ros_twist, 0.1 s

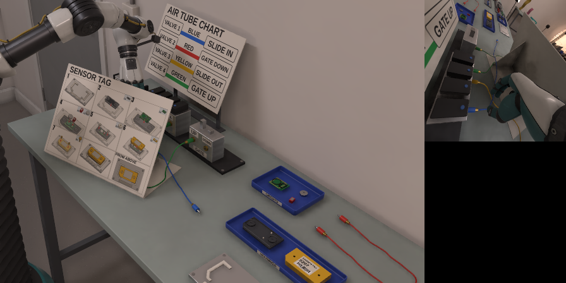R 380 -527 985, 5 -1 -100, -90 -43 -4, 27, tips 15 26 124, 23 68 125, 6 68 125, -10 40 65, -21 39 57. Base. Camera -1171 -1040 1858, 83 13 -54, 18 -98 4

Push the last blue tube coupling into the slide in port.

twist: {linear: {x: -0.008, y: 0.006, z: 0.001}, angular: {x: 0.03, y: 0.01, z: -0.11}}
gripper: {position: 0.027}
thumb: {thumb_x: 0.000, thumb_y: 0.000, thumb_z: 0.000}
index: {index_x: 0.000, index_y: 0.000, index_z: 0.000}
middle: {middle_x: 0.000, middle_y: 0.000, middle_z: 0.000}
ring: {ring_x: 0.000, ring_y: 0.000, ring_z: 0.000}
little: {little_x: -0.004, little_y: -0.001, little_z: 0.016}
cmd_vel: {linear: {x: 0.000, y: 0.000}, angular: {z: 0.00}}
